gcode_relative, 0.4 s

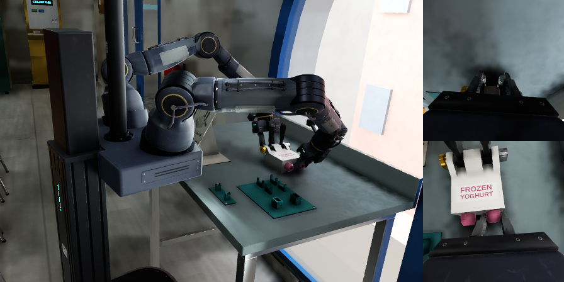R 591 -236 28, 10 56 -82, 99 -17 0, 31. L 588 -71 36, -6 -38 -92, 99 -14 0, 46. Base. Camera -464 -1032 563, 58 74 -34, 80 -60 4

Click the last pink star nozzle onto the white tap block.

T1 G91 G1 X-1.8 Y-6.9 Z0.0 A0.0 B0.0 C0.0 S0.0
